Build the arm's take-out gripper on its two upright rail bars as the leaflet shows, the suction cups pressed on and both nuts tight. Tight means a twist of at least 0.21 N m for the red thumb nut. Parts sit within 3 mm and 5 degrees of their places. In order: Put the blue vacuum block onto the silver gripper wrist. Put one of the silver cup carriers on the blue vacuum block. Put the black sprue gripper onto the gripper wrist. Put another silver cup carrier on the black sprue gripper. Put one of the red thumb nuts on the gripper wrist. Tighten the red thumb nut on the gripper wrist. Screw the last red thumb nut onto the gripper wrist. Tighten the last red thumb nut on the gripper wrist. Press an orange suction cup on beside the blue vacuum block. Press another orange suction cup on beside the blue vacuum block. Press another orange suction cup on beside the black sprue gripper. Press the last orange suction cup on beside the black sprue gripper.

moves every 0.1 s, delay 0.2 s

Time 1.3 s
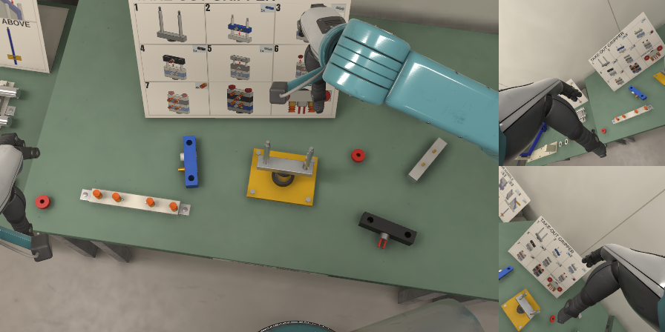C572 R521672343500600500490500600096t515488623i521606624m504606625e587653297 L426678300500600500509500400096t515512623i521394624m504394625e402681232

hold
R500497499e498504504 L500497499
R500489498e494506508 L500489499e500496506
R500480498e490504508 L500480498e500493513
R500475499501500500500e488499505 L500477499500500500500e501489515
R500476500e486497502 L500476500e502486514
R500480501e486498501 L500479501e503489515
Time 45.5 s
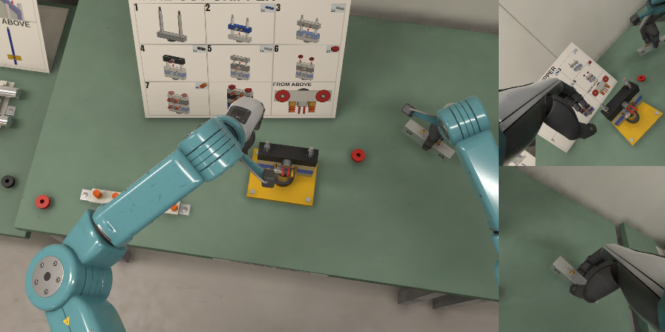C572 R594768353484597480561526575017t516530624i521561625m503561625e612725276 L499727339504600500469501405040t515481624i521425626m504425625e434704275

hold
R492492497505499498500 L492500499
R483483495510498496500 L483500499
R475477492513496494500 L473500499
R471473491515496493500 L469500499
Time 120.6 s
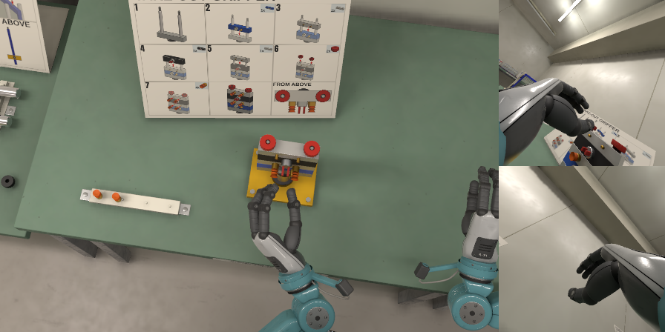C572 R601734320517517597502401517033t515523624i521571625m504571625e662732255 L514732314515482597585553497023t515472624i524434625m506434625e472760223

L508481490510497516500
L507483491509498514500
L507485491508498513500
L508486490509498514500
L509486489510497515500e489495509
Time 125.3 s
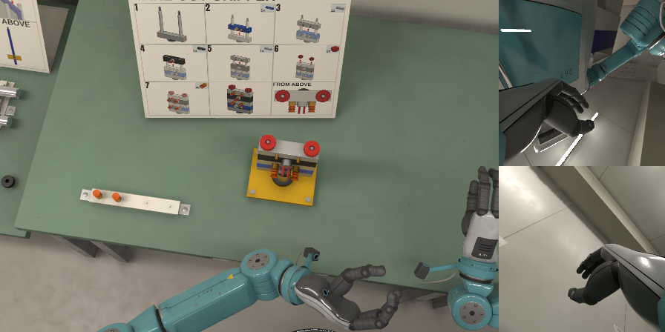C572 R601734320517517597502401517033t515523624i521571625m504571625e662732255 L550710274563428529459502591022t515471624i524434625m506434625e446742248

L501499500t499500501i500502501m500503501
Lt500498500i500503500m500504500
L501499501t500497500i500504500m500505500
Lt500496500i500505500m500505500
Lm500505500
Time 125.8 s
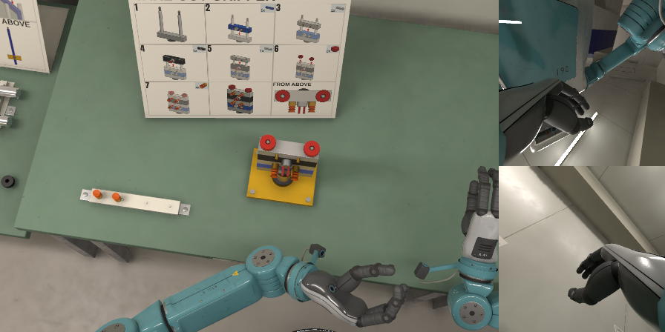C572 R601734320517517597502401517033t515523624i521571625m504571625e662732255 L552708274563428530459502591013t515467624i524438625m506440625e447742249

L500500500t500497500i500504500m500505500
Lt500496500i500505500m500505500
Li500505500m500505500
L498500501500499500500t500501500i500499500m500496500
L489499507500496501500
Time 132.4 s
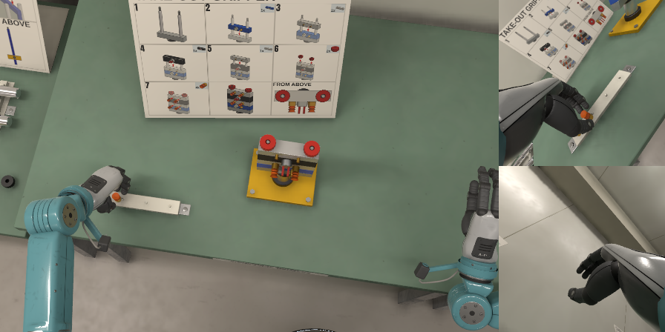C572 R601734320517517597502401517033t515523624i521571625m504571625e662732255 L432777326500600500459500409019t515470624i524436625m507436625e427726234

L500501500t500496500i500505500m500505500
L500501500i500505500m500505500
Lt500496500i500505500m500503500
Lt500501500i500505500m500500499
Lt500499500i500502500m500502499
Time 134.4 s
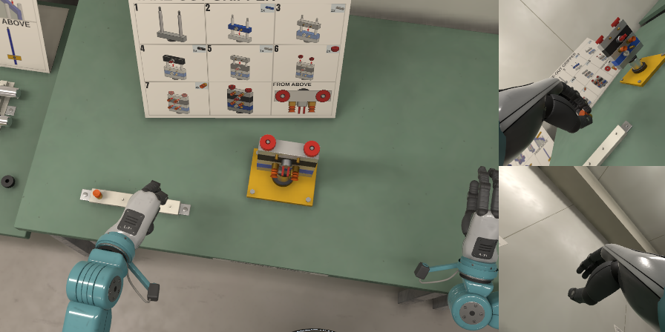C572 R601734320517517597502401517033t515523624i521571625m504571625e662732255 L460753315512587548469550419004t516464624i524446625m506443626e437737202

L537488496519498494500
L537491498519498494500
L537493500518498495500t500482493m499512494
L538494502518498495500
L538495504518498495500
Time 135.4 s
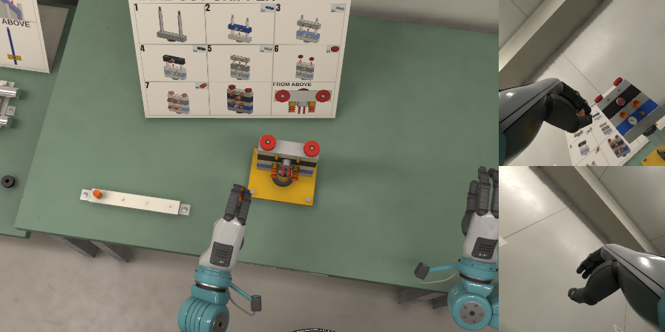C572 R601734320517517597502401517033t515523624i521571625m504571625e662732255 L500742317518534592489594467004t516464624i524446625m506443626e467755198

L537503511518498495500
L532502510515498496500
L524501507511499497500
L513500503506500498500
L504500501
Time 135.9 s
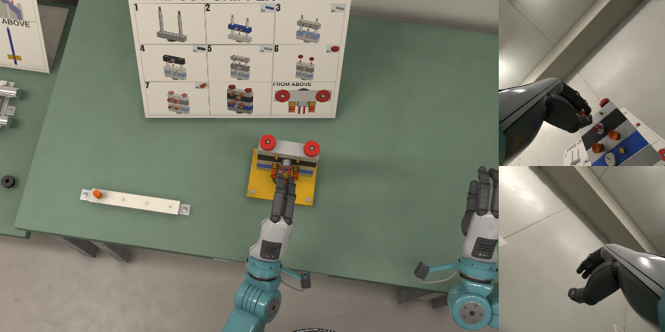C572 R601734320517517597503401517033t515523624i521571625m504571625e662732255 L519742322515504599498600497004t516464624i524446625m506443626e476760213

hold
hold
L501500504500499500500t499482493i498508497
L503499508501498500500
L503499510501498500500
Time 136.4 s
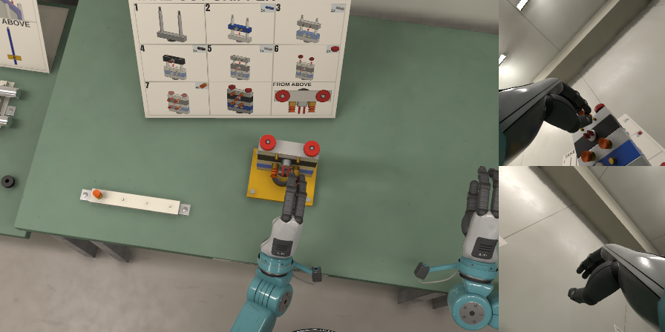C572 R601734320517517597502401517033t515523624i521571625m504571625e662732255 L521742323515500599499600500004t516464624i524446625m506443626e477761214

L502499509
L501500508500499500500
L501500508
L501500508
L501500508
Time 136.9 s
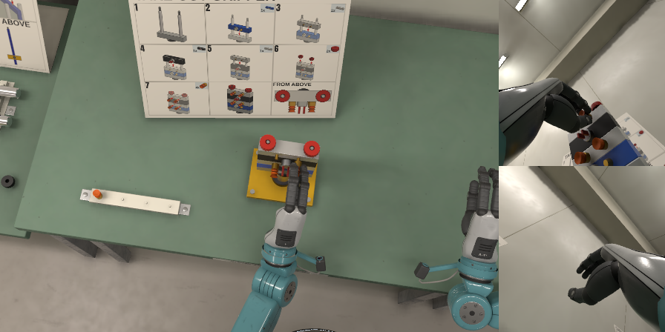C572 R601734320517517597502401517033t515523624i521571625m504571625e662732255 L522742328513499599499600501004t515464624i524447625m505443626e481761219

L502500508
L502500510
L501500510
Lt502481493i498507497m500510495
hold
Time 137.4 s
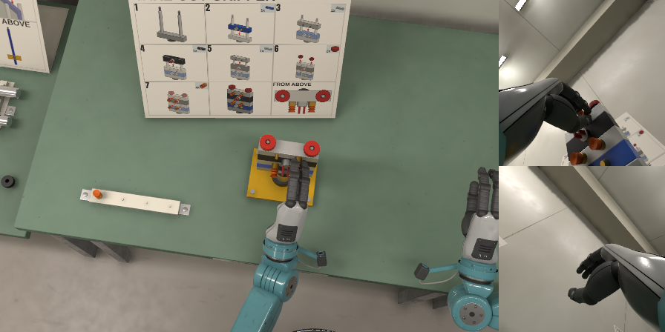C572 R601734320517517597502401517033t515523624i521571625m504571625e662732255 L522742330513498599499600502003t515464624i523448624m505444625e481762220

hold
L501500506t501490497i499504499m500505498e498500506
L501501504t499500500i501500500m500500501
L500500503t500501500i500499500m500499500
L500500499t500502500i500498500m500499500
L498500487t500502500i500498500m500499500
L496499476499500500500t500502500i500497500m500498500
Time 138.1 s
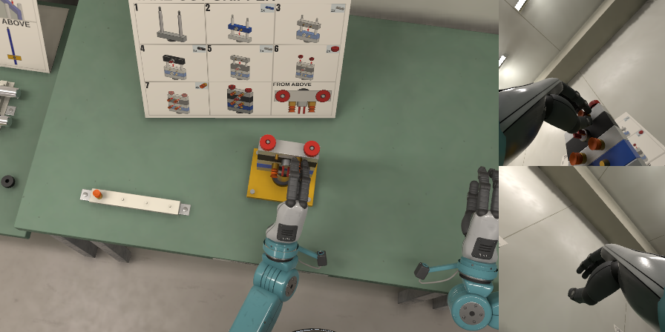C572 R601734320517517597502401517033t515523624i521571625m504571625e662732255 L522742330513499599499600501007t515466624i524447625m505442625e480762220

L491492474495502502500t500507500i501489500m500492500
L488484480491505505500t500502500i500493500m501496499
L485481490488506507500t500504500i500492501m501495500
L484482498487506507500t500501500
L485488502488505506500
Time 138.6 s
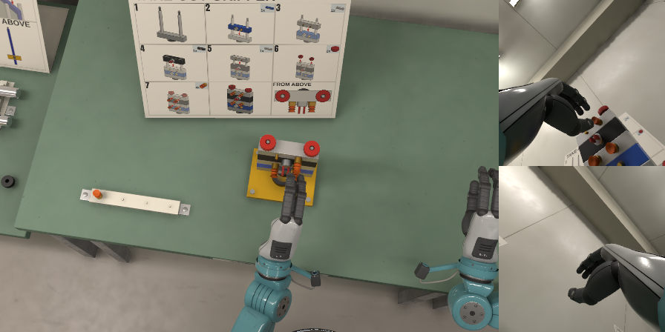C572 R601734320517517597502401517033t515523624i521571625m504571625e662732255 L518738320517509598494600492019t515471624i524438625m506436625e474759207

L484495504488505506500t500501500m500499500
L480501505487505506500i500499500
L476503506485504507500
L475504506485503507500
L475505506486502506500
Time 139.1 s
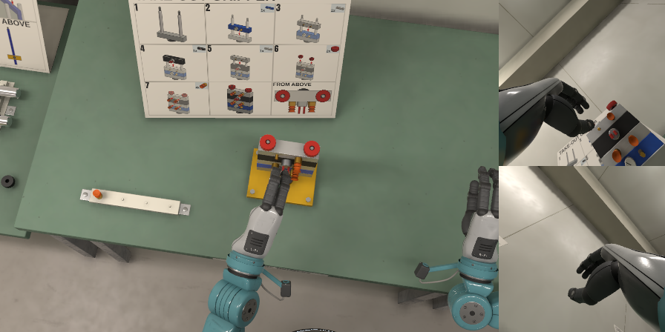C572 R601734320517517597502401517033t515523624i521571625m504571625e662732255 L509735321523534591480593470023t515472624i524434626m506434625e470758205

L473506506487502505500
L471507506486501505500m500499500e485497511
L468507506485500505500e482496513
L464507505484500506500e476492515
L463507505485500506500
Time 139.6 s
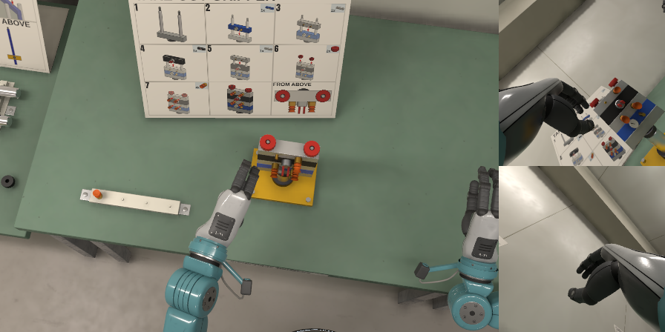C572 R601734320517517597502401517033t515523624i521571625m504571625e662732255 L495739324522559578470580448024t515473624i524434626m506434625e462756210

L464506505486499504500
L465505504486498504500
L464505503486498504500t500501500i500499500
L461505503486497504500
L459504503486496504500
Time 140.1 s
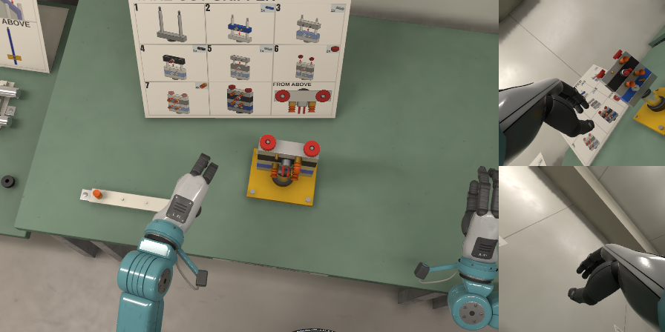C572 R601734320517517597502401517033t515523624i521571625m504571625e662732255 L475743326515579559464560429024t515473624i524434626m506433625e447748217

L460503502486496503500
L463503502487496503500e480482512
L464502501488496503500e483483511
L463502501488495502500
L461501500487494502500
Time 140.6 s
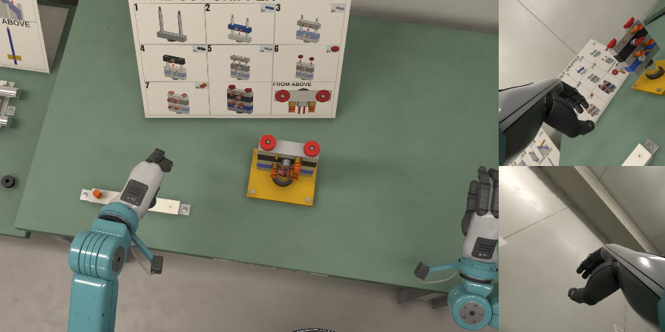C572 R601734320517517597502401517033t515523624i521571625m504571625e662732255 L454746326506592538466538414026t515474624i524433626m506433625e435738223

L460502500486494502500
L462507501487494501500
L466515502488494501500m500499500
L468527503489493501500
L470537505489493501500
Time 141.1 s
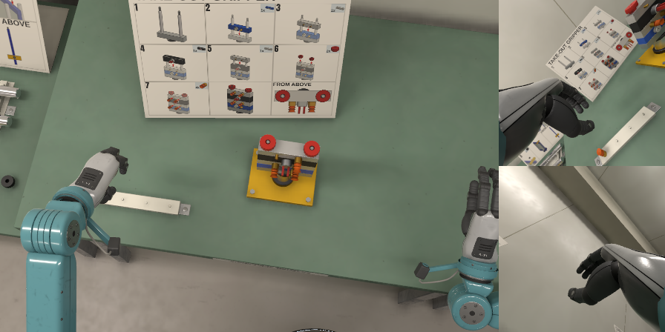C572 R601734320517517597502401517033t515523624i521571625m504571625e662732255 L434748326501599516475516404026t515474624i524433626m506433625e427728229

L476536505491495501500
L484527504494496501500t500501500
L492515502
hold
L501500500500500500500
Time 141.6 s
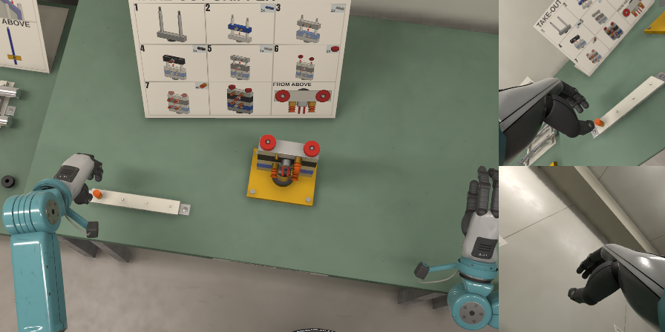C572 R601734320517517597502401517033t515523624i521571625m504571625e662732255 L421764327500600500484500401026t515474624i524433626m506432625e428728235

hold
L500501500
L500507500
L501515501
L501520501
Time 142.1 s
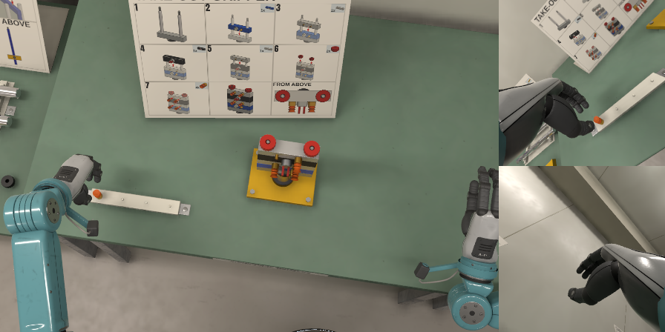C572 R601734320517517597502401517033t515523624i521571625m504571625e662732255 L421765328499600500484500401027t515474624i524433626m506432625e429728235

L500522500t500498500i500502500m500502500
L500520499t501495499i500503499m500502499
L500515500t500498500i500503500m500502500
L500509500t500496500i500505500m500505500
L500504500m500504501
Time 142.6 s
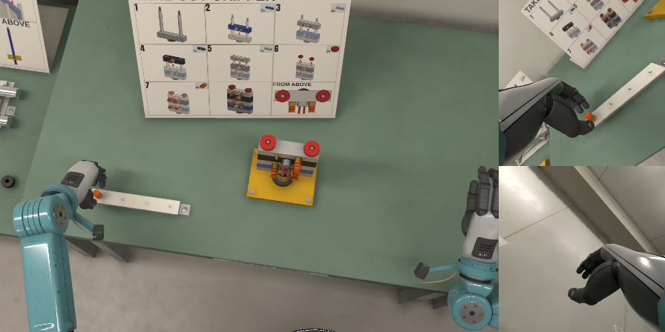C572 R601734320517517597502401517033t515523624i521571625m504571625e662732255 L421775328500600500484500401022t515472624i524435625m506434625e431732235

L500502500t500497500i500505500m500505500
Lt500497500i500505500m500505500
L500501500t500497501i500505500m500505500
L500501500t500497500i500506500m500505500
Lt500496500i500506500m500505500
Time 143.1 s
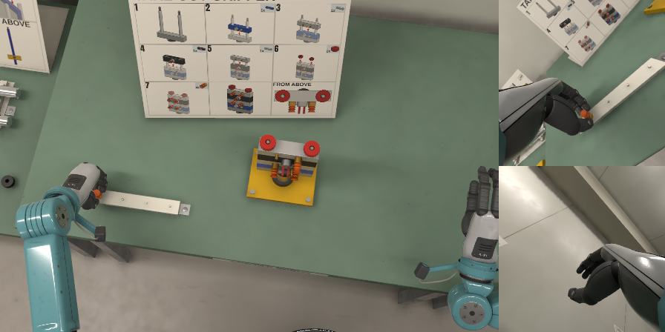C572 R601734320517517597502401517033t515523624i521571625m504571625e662732255 L421777328499600500484500401012t515468624i524442626m506441625e432732235

Lt500499500i500502500m500501500
Lt501491498i498504498m500503498
Lt502483494i498508496m499507496
L500500500t502478492i497511495m499510495
L500493500
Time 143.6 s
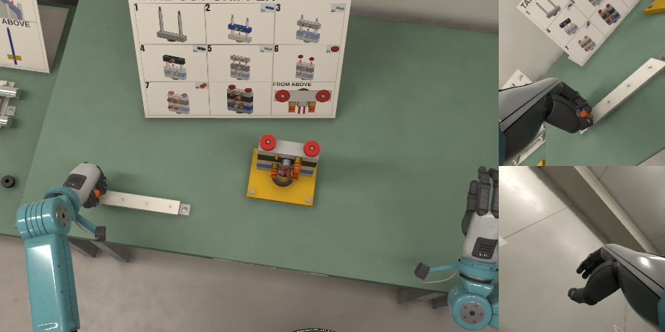C572 R601734320517517597502401517033t515523624i521571625m504571625e662732255 L421777328499600500484500401007t515466625i524444626m506444625e432732235

L502486500501500500500i497511496m500510495
L511482499506500499500
L522483497511500498500
L531485497515500498500e510517473
L536487497518500497500
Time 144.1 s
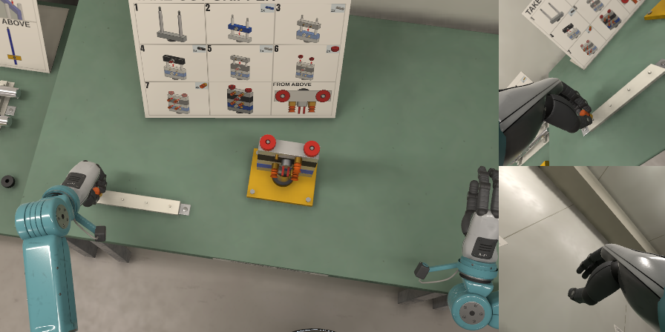C572 R601734320517517597502401517033t515523624i521571625m504571625e662732255 L425772328500600506484506401004t515464624i524445626m507444625e431733230

L537488497519500497500
L536488496519500497500
L536489496519501497500
L537489497518501497500
L537489497518500497500
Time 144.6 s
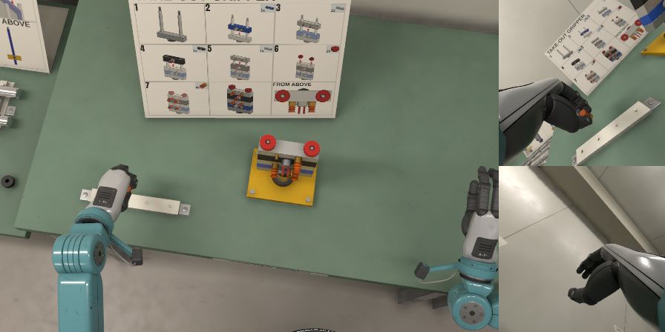C572 R601734320517517597502401517033t515523624i521571625m504571625e662732255 L444764327505593537485538409004t515464624i524445626m507444625e442744216

L537489497519500497500t502486496i498508497m499507497
L537490496519500497500
L537490497519501497500t502486495
L537490498519501497500t502485494m500508496
L537490498518500497500t502484494i498509496
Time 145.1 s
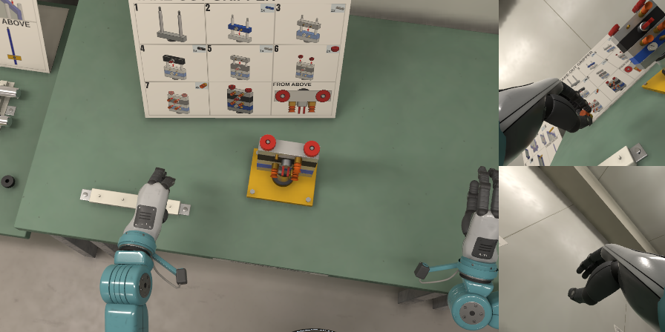C572 R601734320517517597502401517033t515523624i521571625m504571625e662732255 L463758326510574566488567427005t515464624i524445626m506444625e457753206

L538490497518500497500
L538490498519500497500
L536491498519500497500t502483494i497509497m499509496
L536490498519501497500t502485495i497508497m499508496
L537490498519501497500t502486495
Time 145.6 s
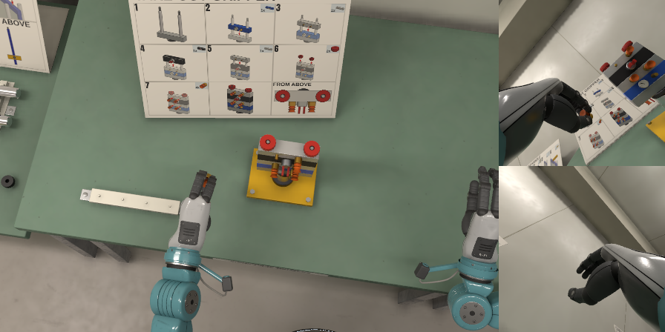C572 R601734320517517597502401517033t515523624i521571625m504571625e662732255 L483751325513547587492588454004t515464624i525446625m507444625e462754202

L537490498519500497500e502504517
L537490499519500497500
L536490499518501498500
L531491499515501498500
L523493499511501498500
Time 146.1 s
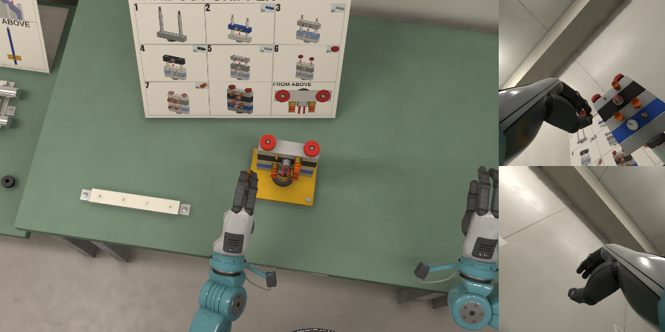C572 R601734320517517597502401517033t515523624i521571625m504571625e662732255 L503745325515514598497599486005t515464624i524446625m506444625e465757211

L512497500506501499500
L504499500
hold
hold
hold
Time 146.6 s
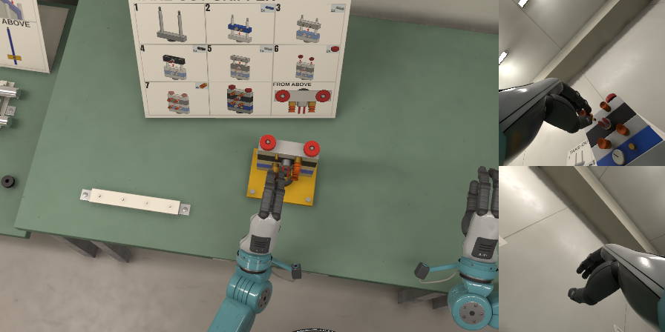C572 R601734320517517597502401517033t515523624i521571625m504571625e662732255 L511742324516500599499600500005t515464624i524446625m506444625e468759215

hold
L499500501
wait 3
L500500504501500500500
L500499509
L501499510
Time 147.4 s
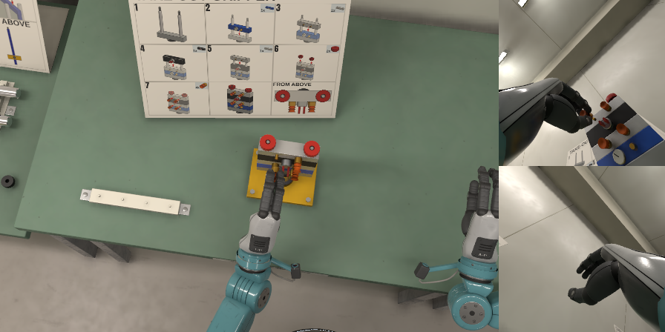C572 R601734320517517597502401517033t515523624i521571625m504571625e662732255 L511742325516500599499600500005t515464624i524446625m506444625e468759216

L501500509
L501499508
L501500507
L501500507
L501500508
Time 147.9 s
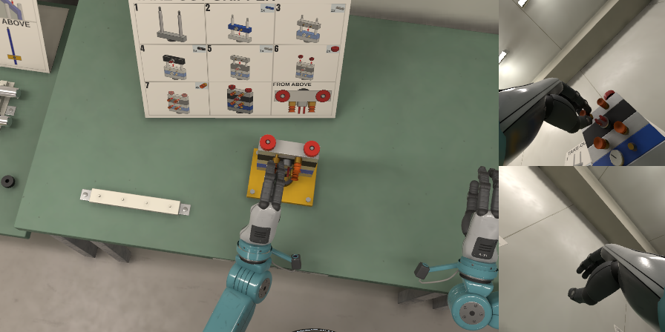C572 R601734320517517597502401517033t515523624i521571625m504571625e662732255 L511742329516499599499600501005t515465624i524446625m506444625e470759220

L501500508
L501500510t503483495
Lt503481494i497509497m499508497
Lt503479492i497510496m499509496
hold
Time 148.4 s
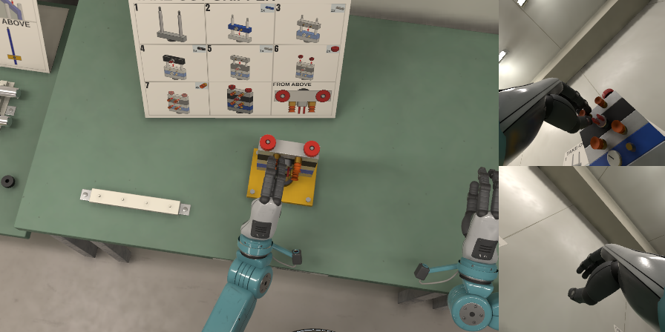C572 R601734320517517597502401517033t515523624i521571625m504571625e662732255 L512742331516499599499600501004t515465624i524447625m506445624e470759222

hold
L500500505t502490497i499505498m500504498
L500501504t500500501i500499500m501500500
L499500502t500501500m500499500
L499500499t500501500i500498500m500498500
L498501490t500501499i500498500m500497500
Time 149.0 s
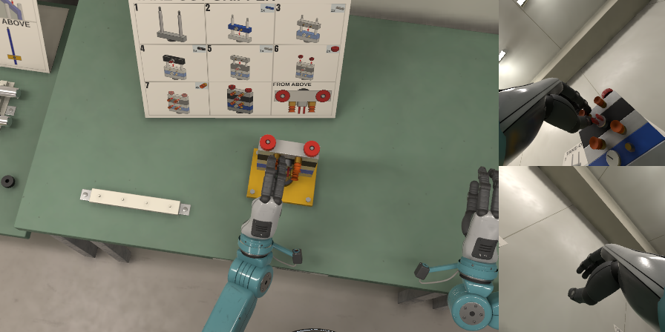C572 R601734320517517597502401517033t515523624i521571625m504571625e662732255 L512742331516499599499600501007t515466625i524445625m506444624e470759222

L497501481t500502499i499498500m500497500
L496500474t500507500i499490500m500492501
L495499473t500506500i500489499m500492500
L496496474t500503501i500493500m501494501
L496493474
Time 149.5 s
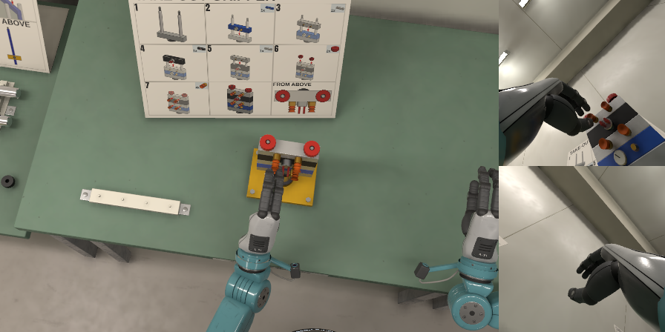C572 R601734320517517597502401517033t515523624i521571625m504571625e662732255 L510742322516500599499600500021t515472624i524436625m506436625e467758212

L496492471
L495491470i500501500
L496492473e489490479
L497494480
L499497489
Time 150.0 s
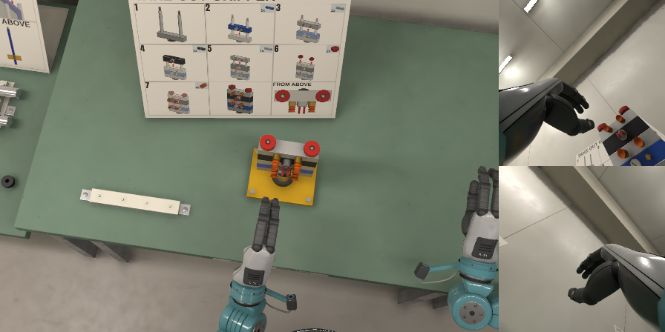C572 R601734320517517597502401517033t515523624i521571625m504571625e662732255 L508738307516500599499600500023t515472625i524434626m507434626e462753199

hold
L500500500
hold
hold
hold
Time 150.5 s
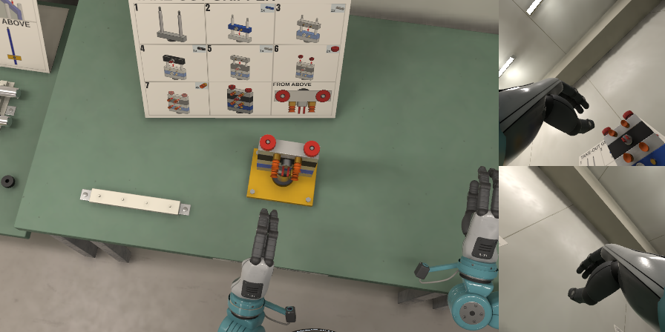C572 R601734320517517597502401517033t515523624i521571625m504571625e662732255 L507737304516500599499600501023t515472625i524434626m507434626e461752197

hold
hold
hold
hold
hold
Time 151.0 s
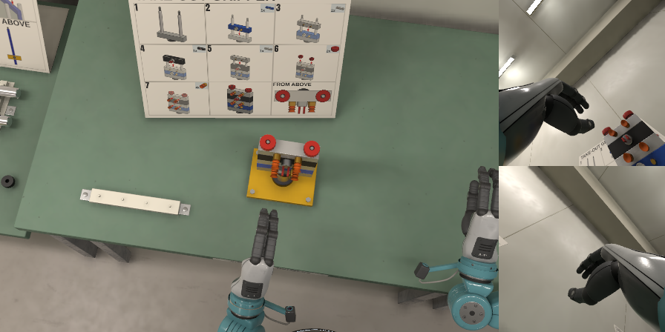C572 R601734320517517597502401517033t515523624i521571625m504571625e662732255 L507737304516499599499600501023t515472625i524434626m507434626e461752197

done
